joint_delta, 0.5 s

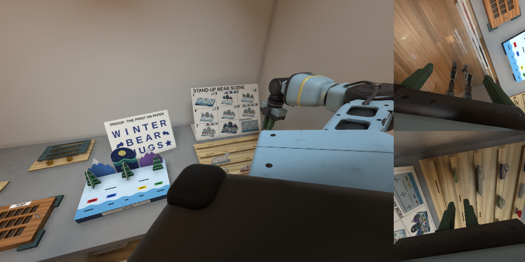R joints 92 122 -88 75 103 -80 88, 86 -793 135, 2 1 -100, -70 71 -1, 19. L joints 119 25 -69 87 -82 115 -114, 493 125 331, 0 0 -100, 0 -100 0, 110. Torso joints 463. Base. Head -63 34. Camera 117 -79 539, 37 -74 -56, -89 -45 0

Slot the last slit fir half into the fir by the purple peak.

R519478443416515527475500
